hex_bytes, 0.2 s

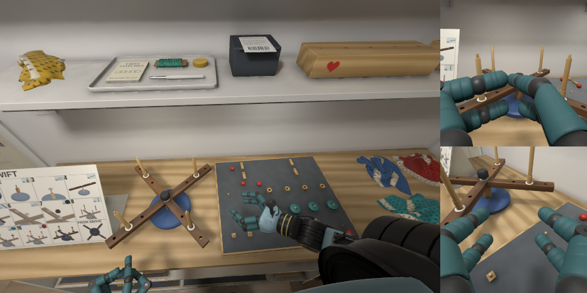R 68 575 280, -80 30 52, 55 1 84, 54, tips 19 -35 131, 19 35 131, -19 35 131, -19 -34 131. L -233 533 110, 3 -16 99, 100 0 -3, 0, tips 1 0 133, 19 -13 105, -19 -13 106, -19 13 105. Base. Head -24 46. Camera 726, 0 72 70, 100 0 0

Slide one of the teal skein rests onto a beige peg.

77693B7536F275689C843800800800800800800800800800800800800800800800800800800FF2800800800800800800800800800800800800800800800800800
